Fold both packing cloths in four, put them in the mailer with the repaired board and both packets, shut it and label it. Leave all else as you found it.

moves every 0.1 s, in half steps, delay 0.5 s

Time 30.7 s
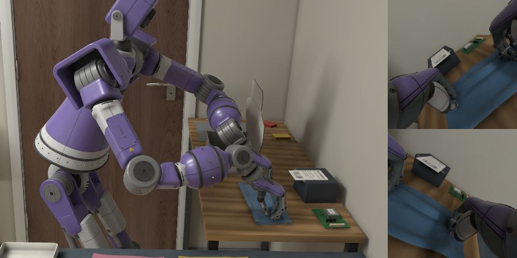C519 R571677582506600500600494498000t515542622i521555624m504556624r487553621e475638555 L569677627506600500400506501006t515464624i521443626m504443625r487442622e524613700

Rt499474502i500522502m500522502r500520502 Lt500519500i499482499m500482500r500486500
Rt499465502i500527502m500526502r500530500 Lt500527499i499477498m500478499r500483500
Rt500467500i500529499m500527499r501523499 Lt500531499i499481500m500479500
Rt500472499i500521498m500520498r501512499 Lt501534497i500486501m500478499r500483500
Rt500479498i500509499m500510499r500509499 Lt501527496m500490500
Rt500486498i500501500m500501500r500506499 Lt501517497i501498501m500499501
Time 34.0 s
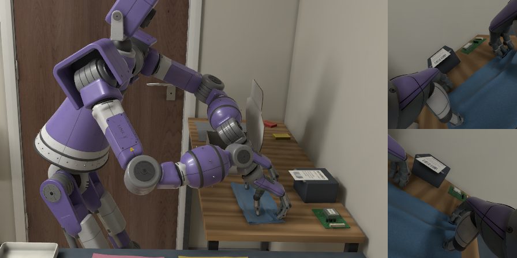C519 R571676583506600500600494498047t515513624i521574625m504578625r488571622e475638555 L569677627505600500400505501068t515493624i521411626m504410625r487411622e524613700

Rt500492499
Rt500494499
hold
R500502500t501498500
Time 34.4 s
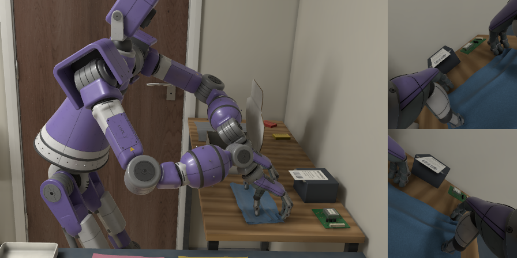C519 R571676582506600500600494498068t515506625i521589626m504590625r488586623e475638555 L569677627505600500400505501070t515495624i521411626m504410625r487411622e524613700

Rt501500500 Lt500502500
hold
Rt500502500
hold
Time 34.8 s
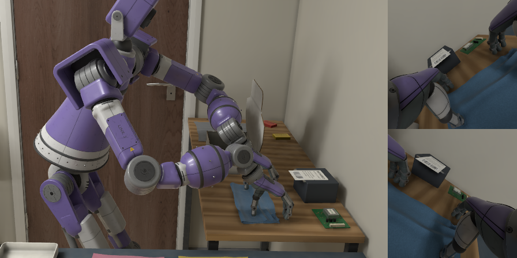C519 R571676582506600500600494498081t515497624i521593626m504593625r487594622e475638555 L569677627505600500400505501070t515495624i521411626m504410625r487411622e524613700

Rt501503501
Rt501503501
Rt501504501
R500502500500498500500 L500502500
R500490500500496500500t501504501 L496490501
R498476501501494502500t501504500 L494476502499500498500
R498468501501492502500t500502500 L494464502499500496500t500499500
R498470501499492502500t499499500 L494466502
R500482500 L496480499501500498500
L499494498
hold
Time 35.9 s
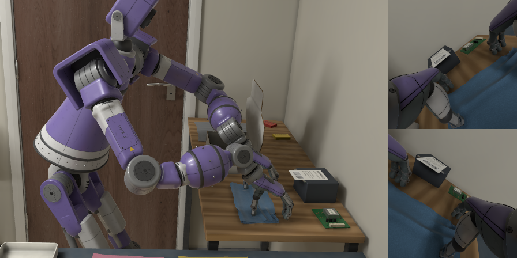C519 R571676583505600500600495499078t515500625i521593626m504593625r487594622e475637554 L569676627505600500400505501071t515497624i521411626m504410625r487411622e524613700

hold
R498498499500494500500i500498500m500497500r500498500 L494492500t500497500i500502500m500503500r500502500
R497496497500486500500t500506500i500493500m500492500r500492500 L488482501499502498500t500491500i500507500m500508500r500508500
R494490493500478500500t500510500i500489500m500488500r500489500 L484470502t500488500i500511500m500512500r500511500
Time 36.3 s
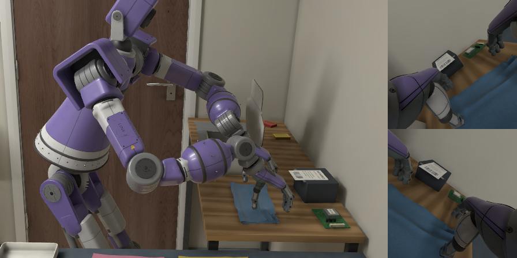C519 R570670583504600500600496504077t515501625i521593626m504593625r488594622e477635553 L568670627507600500400507501070t515496624i521411626m504410625r487411622e525610702

R492488494501472502500i500489500m500488500r500489500 L481462505499502496500t500488500i500511500m500512500r500512500e505482513
R492488494501468502500t500509500i500489500m500488500r500488500 L479460506501502496500t500490500i500511500m500511500r500510500
R492490494501468502500t500508500i500489500m500490500r500489500 L479462508501502496500t500498500i500506500m500505500r500506500
R492488494500466500500t500509500i500494500m500495500r500495500 L478464510t500498500i500504500m500503500r500503500
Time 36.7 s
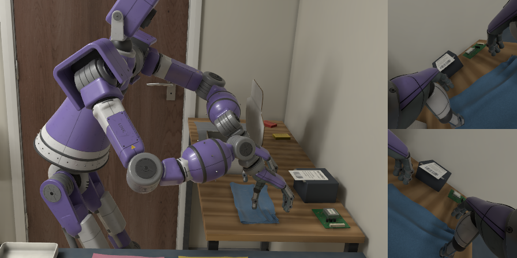C519 R570670582503600500600497506077t515500625i521592626m504593625r488593622e477635552 L568669627507600500400507501069t515495624i521411626m504411625r487411622e525610702

R493490496501468502500t500509500i500496500m500497500r500496500 L478466512499502496500t500501500
R493494496501468502500t501506499i500494499m500496499 L479470514501504496500t500494499i499505499m500502499
R493494496501468502500t500501500i500499500m500499500 L482474517501502496500t500498500i500501500m500501500
R493496496499468502500t500501500 L484478517501502498500t500497500i500501500m500501500
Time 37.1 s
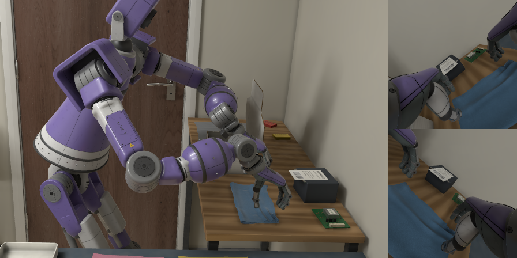C519 R569668581503600500597497525053t515511625i521579626m504578625r488579622e476632548 L564662628510599500401510502041t515482624i521425626m504426625r487425622e526607705

R493496498499468502500i500502500 L486482516501502496500t500500501i500498500
R494498500500468500500 L488486516499502496500e497486519
R494500500500466500500 L488488518499504496500m500499500
R494500500500468500500 L489490521
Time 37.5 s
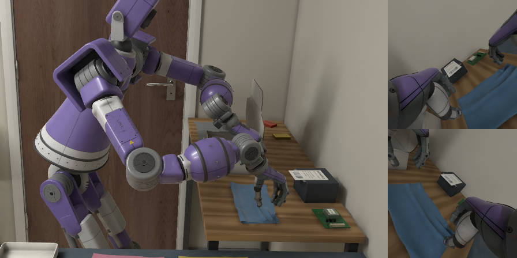C519 R567665580502600501588498548034t515521625i521570626m504571625r488572622e477629545 L559654631514599499401514504035t515480624i521430625m504429625r487428622e526605708

R494500500501468502500 L490492525501504498500t500500499
R492500500501468502500 L492492531501506496500
R492502500500468500500 L492494533499506496500
R492504500500468500500 L491496537499504498500
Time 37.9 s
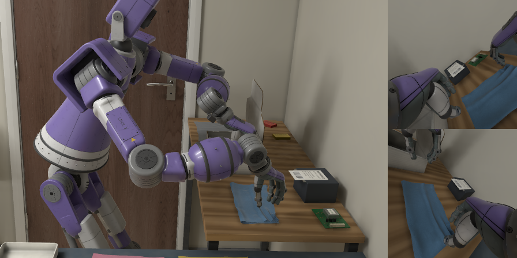C519 R566665579501600500574499567034t515522625i521571625m504571625r488571622e479626545 L556650634517599499402517506033t515478625i521430625m504430625r487428622e525603712

R494502500500468500500 L490496542499504498500
R494504500500468500500 L491496544499506496500
R494506500500468500500 L490496548499506496500
R494508500498468501500 L490494550499504496500e467482554
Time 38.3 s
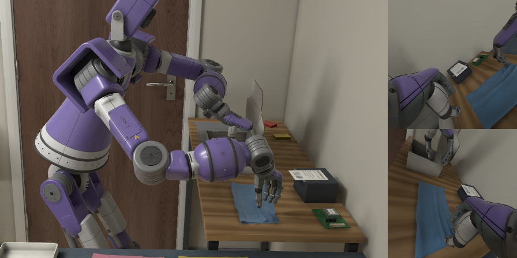C519 R564665579500600501556499583034t515522625i521571625m504571625r488571622e482624546 L554648639520598498402520509033t515477624i521429625m504429625r487428622e523601719

R492508500498468501500 L493496552501504498500
R494508500500470500500 L496496549501504498500
R496508499500476500500 L499498542499504498500
R496506501500482500500 L498498532499504498500
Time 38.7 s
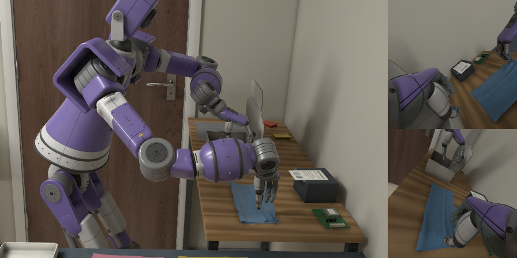C519 R563665579500600501534499594034t515522625i521571625m504571625r488571622e486622548 L552647648522598497403522513034t515478624i521429625m504429625r487428622e518600729

R496506499500486500500 L499498521
L501500510
L501500504
hold
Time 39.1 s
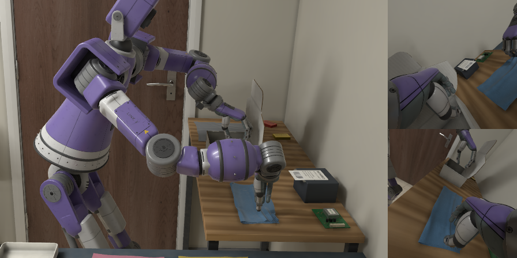C519 R562667579500600501511499599034t515522625i521571625m504571625r488571622e490620551 L551646658524597496404524516034t515478624i521429625m504429625r487428622e511597740

hold
R501504502498500501500
R503510503
R505518503498498501500
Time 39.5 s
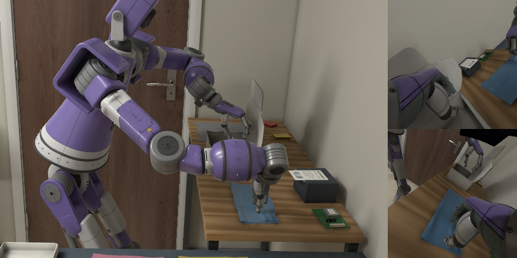C519 R561668579500600501501499600034t515522625i521571625m504571625r488571622e492619553 L551645663525597496405525518034t515478624i521429625m504429625r487428622e506595746

R505522503
R505522503
R502520501498500501500
R502514501
R502510501
